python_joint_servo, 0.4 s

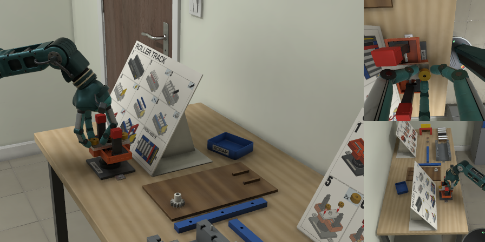R joints 69 4 99 8 -65 168, 232 -363 94, 0 0 -100, -53 85 0, 29, tips 0 -23 153, 20 12 152, -20 12 152. Torso joints 840. Base. Camera -606 -1254 646, 75 54 -38, 59 -81 1
arm.servo_j([1.209, 0.078, 1.733, 0.138, -1.126, 2.928])
arm.gripper.move(0.029)
arm.move_thumb(0.000, -0.023, 0.153)
arm.move_index(0.020, 0.012, 0.152)
arm.move_middle(-0.020, 0.012, 0.152)
torso.move(0.840)
base.move(0.000, 0.000, 0.000)

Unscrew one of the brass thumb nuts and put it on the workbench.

arm.servo_j([1.209, 0.078, 1.733, 0.139, -1.127, 2.927])
arm.gripper.move(0.007)
arm.move_thumb(0.000, -0.015, 0.153)
arm.move_index(0.015, 0.009, 0.152)
arm.move_middle(-0.016, 0.009, 0.152)
